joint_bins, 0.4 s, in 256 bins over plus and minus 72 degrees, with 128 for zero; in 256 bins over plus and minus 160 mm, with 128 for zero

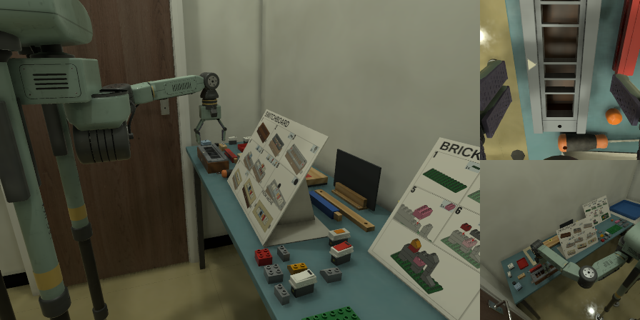R joints -94 97 85 78 84 96 104, 574 484 868, 0 0 -100, 100 1 0, 97. Torso joints 601. Base. Camera 337 -721 1184, 28 91 -32, 96 -29 -1

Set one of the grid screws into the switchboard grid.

128 128 128 128 128 128 128 207 128 128 128 128
